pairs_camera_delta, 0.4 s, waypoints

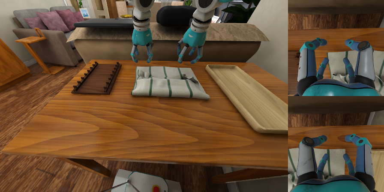R 201 -187 461, 2 47 88, 66 66 -37, 64, tips 0 -38 123, 39 0 124, 0 38 123, -38 0 123. L -6 -192 469, 2 52 86, 75 -57 33, 64, tips 0 39 123, 39 0 123, 0 -39 123, -38 0 123. Base. Head 10 45. Camera 981, 0 -71 -71

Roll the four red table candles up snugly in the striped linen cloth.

R: position x=-6 y=+27 z=+21 rotation rx=-0.1 ry=+0.0 rz=+0.0 grip=+1 index index_x=+0 index_y=+0 index_z=+0 middle middle_x=+0 middle_y=+0 middle_z=+0 ring ring_x=+0 ring_y=+0 ring_z=+0 | L: position x=+3 y=+25 z=+18 rotation rx=+0.4 ry=+0.0 rz=+0.0 grip=+1 thumb thumb_x=+0 thumb_y=+0 thumb_z=+0 index index_x=+0 index_y=+0 index_z=+0 middle middle_x=+0 middle_y=+0 middle_z=+0 ring ring_x=+0 ring_y=+0 ring_z=+0 | base forward=+0 left=+0 turn_left=+0.0
